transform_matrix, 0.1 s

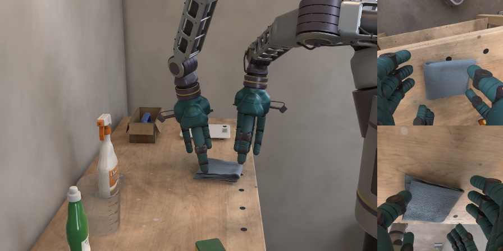R 311 -645 62, -21 4 -98, -57 -82 9, 130, tips 0 -81 232, 37 78 235, 0 77 235, -37 77 234. L 193 -542 77, 18 1 -98, 80 58 15, 126, tips 0 78 232, 37 -76 234, 0 -76 234, -37 -76 234. Camera 1315 471 699, -61 -72 -33, -76 65 0
right matrix: 0.798 -0.565 -0.210 0.311 -0.571 -0.820 0.037 -0.645 -0.193 0.090 -0.977 0.062; gripper: 0.130; thumb: 0.000 -0.081 0.232; index: 0.037 0.078 0.235; middle: 0.000 0.077 0.235; ring: -0.037 0.077 0.234
left matrix: -0.572 0.801 0.179 0.193 0.815 0.579 0.014 -0.542 -0.093 0.154 -0.984 0.077; gripper: 0.126; thumb: 0.000 0.078 0.232; index: 0.037 -0.076 0.234; middle: 0.000 -0.076 0.234; ring: -0.037 -0.076 0.234

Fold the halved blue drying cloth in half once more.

right matrix: 0.796 -0.566 -0.214 0.306 -0.572 -0.819 0.040 -0.642 -0.198 0.091 -0.976 0.064; index: 0.037 0.078 0.234; middle: 0.000 0.078 0.235; ring: -0.037 0.078 0.234
left matrix: -0.568 0.820 0.067 0.183 0.817 0.572 -0.075 -0.525 -0.100 0.012 -0.995 0.068; gripper: 0.130; thumb: 0.000 0.080 0.232; index: 0.037 -0.078 0.234; middle: 0.000 -0.077 0.234; ring: -0.037 -0.078 0.234
